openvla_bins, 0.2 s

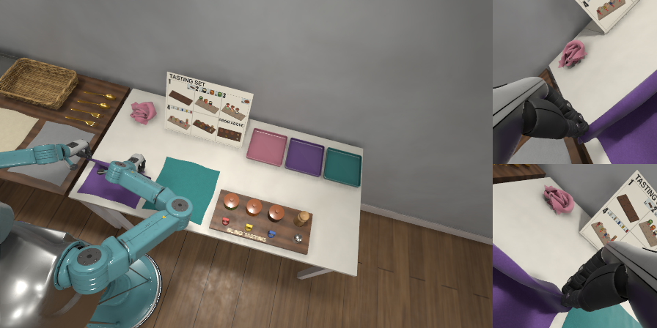R -479 26 1216, -10 45 89, 27 -85 46, 0, tips 14 38 126, 21 50 126, 5 50 126. L -708 -32 1212, -10 45 89, -27 85 -46, 0, tips 13 -48 124, 22 -47 125, 4 -50 125. Base. Camera 2051, 10 -45 -89

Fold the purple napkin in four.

122 148 120 128 128 128 0 128 128 128 128 128 128 128 128 128 122 149 119 128 128 128 1 128 128 128 128 128 128 128 128 128 128 128 128
